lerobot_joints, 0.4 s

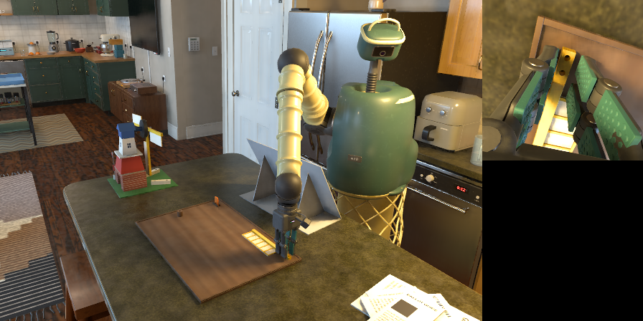R joints 131 -3 17 90 -17 -42 -39, 807 -46 37, 0 0 -100, 90 -43 0, 21. Torso joints 652. Base. Camera 1878 414 797, -80 -48 -36, -51 86 0
{"j1.pos": 130.5, "j2.pos": -2.5, "j3.pos": 16.9, "j4.pos": 90.4, "j5.pos": -16.6, "j6.pos": -42.2, "j7.pos": -39.0, "grip.pos": 19, "t1.pos": 652.4, "forward.pos": 0.0, "left.pos": 0.0, "turn_left.pos": 0.0}

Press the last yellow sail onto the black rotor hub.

{"j1.pos": 129.6, "j2.pos": -2.8, "j3.pos": 16.7, "j4.pos": 90.3, "j5.pos": -16.8, "j6.pos": -41.2, "j7.pos": -38.9, "grip.pos": 19, "t1.pos": 652.5, "forward.pos": -0.1, "left.pos": 0.0, "turn_left.pos": 0.0}
